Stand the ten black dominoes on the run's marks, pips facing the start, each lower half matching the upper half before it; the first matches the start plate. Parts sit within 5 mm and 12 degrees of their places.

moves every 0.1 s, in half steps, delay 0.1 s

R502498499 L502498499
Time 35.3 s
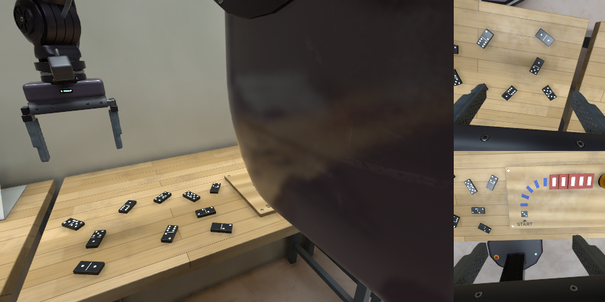C522 R529513400500600499589500546110e600438376 L435542354500600500411500454110e418462283

B501496497
B504487491
B508474482
B511461474
R514504508 B513452467
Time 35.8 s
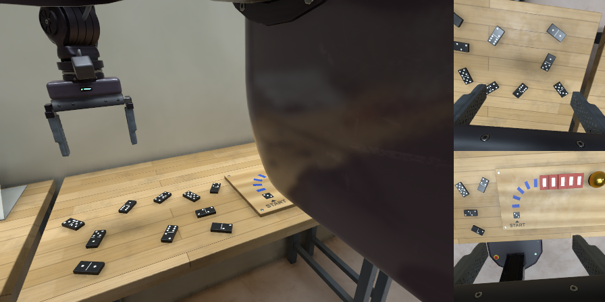C522 R538512406501600500590499543110e607438379 L442542363500600500410500457110e423462291

B515445463
B515442461
B515442461
B514446463
B513453467
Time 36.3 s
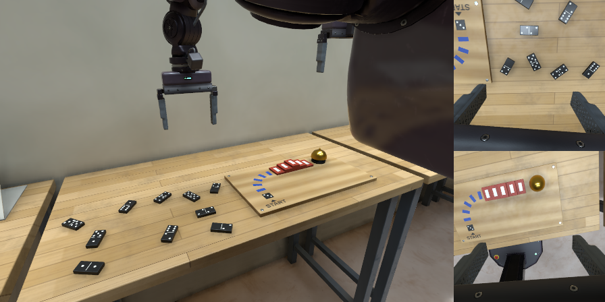C522 R584513427500600499596500529110e645438390 L483542398500600500404499471110e450462328

B510462473
B507473481
B504486490
hold
hold
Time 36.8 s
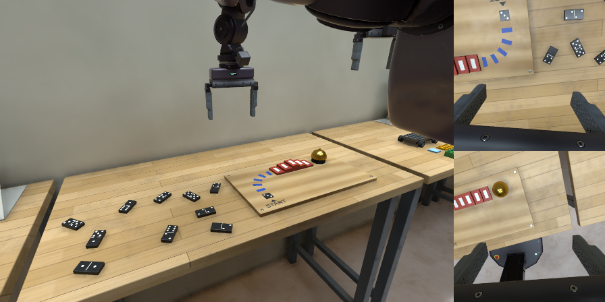C522 R608513435499600499598501522110e669438393 L505542414499600500402499478110e470462349

hold
hold
R511502503
hold
hold
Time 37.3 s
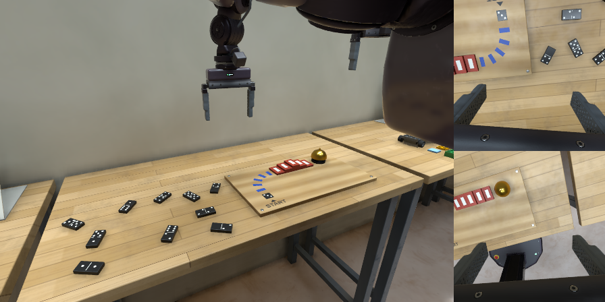C522 R607513434500600499598500522110e668438393 L503542413500600500402500478110e469462349

hold
hold
hold
L494500494
L487502490502502499487e494496487
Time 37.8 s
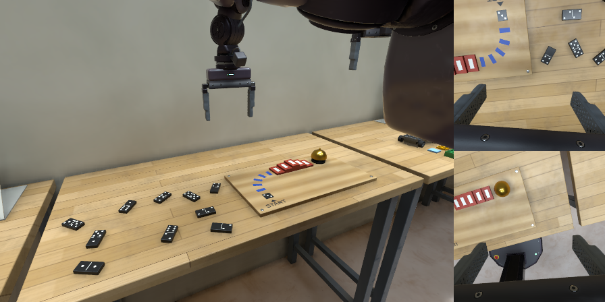C522 R606513434500600499598500522110e669438393 L503542413500600500402500478110e469462349

L475508482506506499500e487492471
L465512477510510496474e479496454
L455518473515516493500
L447524471519522493476
L447528474521524492500
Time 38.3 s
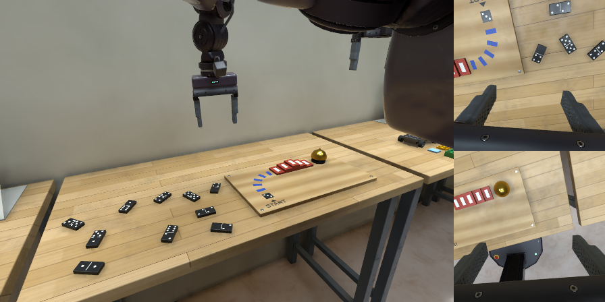C522 R607513434500600499598500522110e669439393 L494546408504600509401505488077e464462337

L449530478524524493487
L452530480525522494500
L454530479525522494487
L453530477524524497500
L453532477525524499500
